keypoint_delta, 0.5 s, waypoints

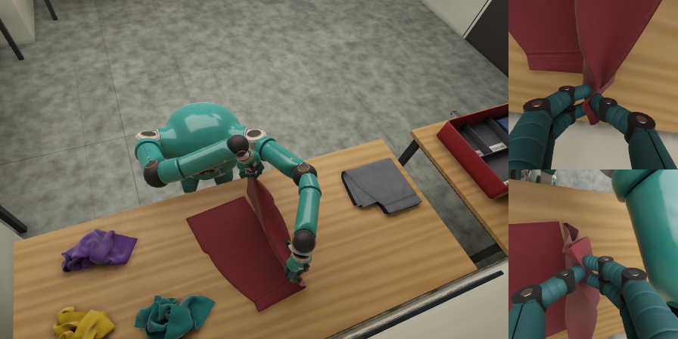R 93 1063 689, 33 93 17, 83 -37 42, 0, tips 0 -17 143, 12 -5 144, -12 -4 144. L 251 1174 329, 8 98 -15, 88 0 47, 0, tips 0 3 145, 12 -10 146, -12 -9 145. Base. Camera 2130, 7 83 55, 100 -8 0

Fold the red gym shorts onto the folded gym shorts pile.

R468521486503499501503498502t500521490i500483490m500483489 L482509489505499503505500503t500472481i500521490m500520490 B500500500
